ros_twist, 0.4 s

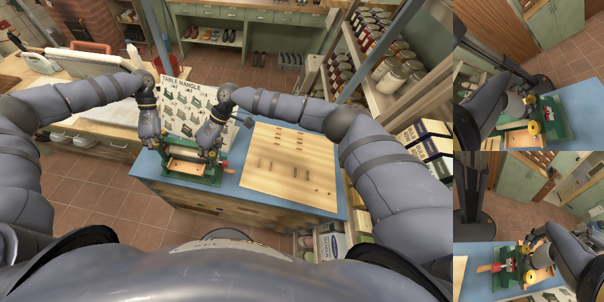R 428 76 222, 1 -1 -100, -75 67 -1, 17, tips 14 31 124, 24 64 125, 6 62 125, -9 40 59, -21 40 54. L 462 306 224, 1 -1 -100, 100 6 1, 16, tips 16 -31 124, 24 -61 125, 6 -64 125, -9 -40 59, -21 -40 53. Base. Camera 119 3 747, 52 3 -85, 6 -100 0

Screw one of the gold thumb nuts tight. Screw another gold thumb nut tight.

right_twist: {linear: {x: -0.001, y: -0.001, z: 0.000}, angular: {x: -0.01, y: 0.00, z: -1.45}}
right_gripper: {position: 0.001}
right_thumb: {thumb_x: 0.000, thumb_y: 0.005, thumb_z: -0.003}
right_index: {index_x: 0.000, index_y: -0.002, index_z: -0.002}
right_middle: {middle_x: 0.000, middle_y: 0.000, middle_z: -0.002}
right_ring: {ring_x: -0.002, ring_y: 0.002, ring_z: -0.004}
right_little: {little_x: -0.002, little_y: 0.004, little_z: -0.005}
left_twist: {linear: {x: 0.000, y: 0.001, z: 0.000}, angular: {x: 0.00, y: -0.01, z: -1.45}}
left_gripper: {position: 0.002}
left_thumb: {thumb_x: 0.001, thumb_y: -0.002, thumb_z: -0.002}
left_index: {index_x: 0.000, index_y: 0.000, index_z: 0.000}
left_middle: {middle_x: 0.000, middle_y: 0.000, middle_z: 0.000}
left_ring: {ring_x: 0.000, ring_y: 0.000, ring_z: 0.000}
left_little: {little_x: -0.001, little_y: -0.003, little_z: -0.002}
cmd_vel: {linear: {x: 0.000, y: 0.000}, angular: {z: 0.000}}
